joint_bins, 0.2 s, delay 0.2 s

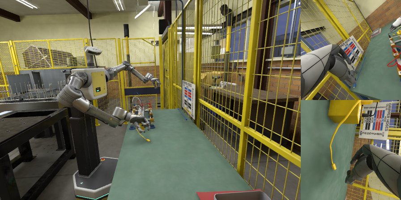R joints 52 71 -94 107 -29 -40 56, 659 -322 926, 70 -42 -57, 54 84 3, 12, tips 16 30 123, 18 71 124, 7 47 81, -11 43 72. L joints 70 105 -104 105 26 30 58, 584 470 1112, 37 -32 -88, -67 56 -48, 12, tips 16 -31 122, 18 -71 124, 7 -47 80, -11 -43 72. Torso joints 790. Base. Camera 944 -1266 1369, -25 94 -22, 97 24 -4

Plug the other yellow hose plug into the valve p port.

124 124 130 121 125 129 131 31 128 128 128 128 128 128 128 128 128 128 128 128 128 128 128 128 128 128 128 31 128 128 128 128 128 128 128 128 128 128 128 128 128 128 128 128
